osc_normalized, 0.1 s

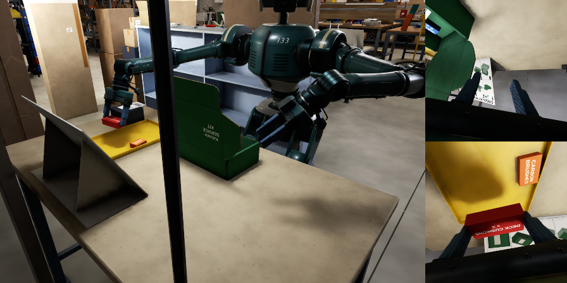R 629 -364 111, 40 7 -91, -17 98 0, 89. L 550 273 207, 52 -56 -64, 71 70 -4, 55. Base. Camera 1152 644 527, -66 -61 -43, -68 74 -1

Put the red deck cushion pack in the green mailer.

[-0.144, 0.076, 0.038, 0.010, -0.002, -0.023, -0.45, 0.000, 0.000, 0.000, 0.000, 0.000, 0.000, 0.01, 0.000, 0.000, 0.000]
